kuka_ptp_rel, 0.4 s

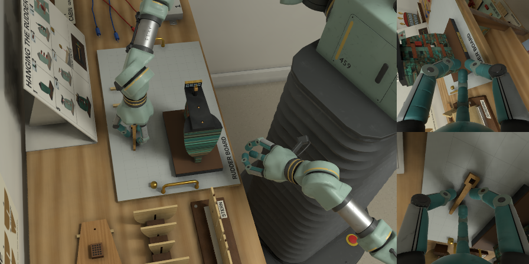R joints 89 45 -116 85 -109 74 52, 533 -319 30, 0 0 -100, -84 55 0, 27, tips 0 -21 147, 19 11 147, -19 11 147. L joints 39 34 -65 128 -136 59 -161, 346 -61 100, 6 -83 -55, -73 34 -60, 9, tips 0 12 146, 11 -6 147, -11 -6 147. Torso joints 365. Base. Camera 975 382 1215, -41 -42 -81, -80 60 9

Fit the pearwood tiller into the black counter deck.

R: PTP_REL {A1 -0.21, A2 -0.14, A3 0.04, A4 -0.34, A5 0.08, A6 -0.12, A7 -0.14}
R: GRIP(25.5)
R: SET_thumb({thumb_x 0.0, thumb_y 1.6, thumb_z 0.0})
R: SET_index({index_x -1.6, index_y -1.0, index_z -0.2})
R: SET_middle({middle_x 2.0, middle_y -1.1, middle_z 0.0})
L: PTP_REL {A1 0.02, A2 -0.02, A3 0.00, A4 -0.08, A5 0.09, A6 -0.02, A7 -0.05}
L: GRIP(9.0)
